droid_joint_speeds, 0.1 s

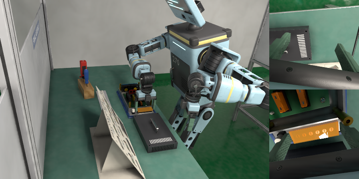R joints 87 -1 -99 93 74 -82 6, 339 86 42, 0 0 -100, -100 0 0, 103. L joints 122 102 -107 133 88 -94 13, 263 451 184, 1 0 -100, 31 95 1, 96. Torso joints 499. Base. Camera 792 1216 806, -28 -84 -46, -96 29 6

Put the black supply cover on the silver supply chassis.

[0.23, -0.01, -0.04, 0.08, 0.22, 0.04, 0.07, 0.06, -0.05, -0.24, -0.09, 0.01, -0.03, 0.14, 0.94, 0.49, 0.000, 0.000, 0.000, 0.00]
